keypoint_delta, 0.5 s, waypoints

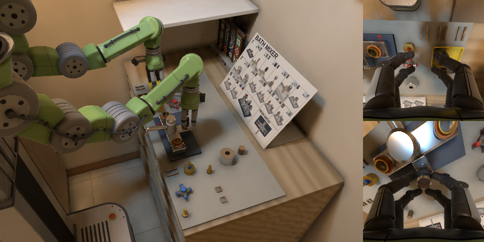R 32 800 778, 0 100 0, 14 0 99, 31, tips 18 -24 147, 18 24 147, -18 10 142, -18 -11 142. L -112 771 973, 0 100 0, -33 0 95, 37, tips 19 26 147, 18 -26 146, -18 -26 147, -18 26 147. Base. Camera 896, 0 72 69, 100 0 0

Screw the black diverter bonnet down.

R492500518546500525454499476t500502499i500498499m500508504r500492504 L500500500498500505501500496t500500500i500500500m500500500r500501500 B500500500
